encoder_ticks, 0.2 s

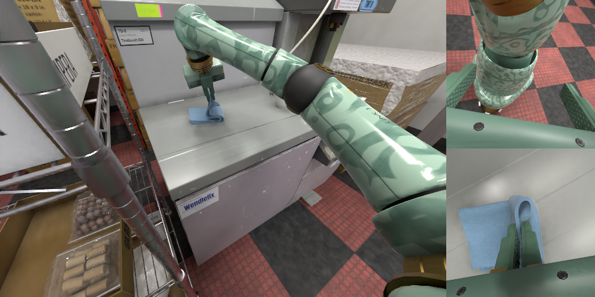R joints 124 25 -78 60 112 -131 -86, 751 -274 923, 29 -32 -90, -33 -92 22, 5. L joints 71 146 -75 136 -71 122 -172, 152 354 875, -38 -75 -53, -91 40 9, 110. Torso joints 88. Camera 270 -44 1124, 67 -39 -63, -51 -86 0
3456,2329,1162,2732,3317,554,1068,5,2852,3705,1194,3596,1241,3433,86,110,88

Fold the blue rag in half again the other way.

3446,2296,1150,2708,3298,557,1071,3,2853,3706,1195,3597,1241,3433,86,110,88
